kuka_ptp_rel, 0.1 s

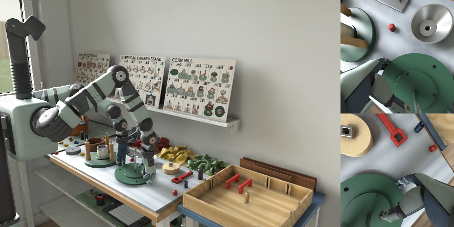R joints 128 9 -19 110 -18 -19 78, 436 -277 52, 2 70 -71, -2 -71 -70, 70, tips 12 -2 104, 20 81 105, 6 81 105, -8 34 55. L joints 102 -18 62 68 58 -23 85, 445 -162 62, -7 -68 -73, -8 -73 68, 81, tips 11 30 89, 18 -110 90, 3 -111 91, -10 -111 88. Torso joints 787. Base. Camera -375 -1211 657, 70 66 -25, 68 -73 -1

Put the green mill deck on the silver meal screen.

R: GRIP(65.9)
L: PTP_REL {A1 -0.03, A2 0.03, A3 0.19, A4 0.01, A5 -0.16, A6 0.27, A7 0.21}
L: SET_thumb({thumb_x 1.1, thumb_y 0.3, thumb_z 0.2})
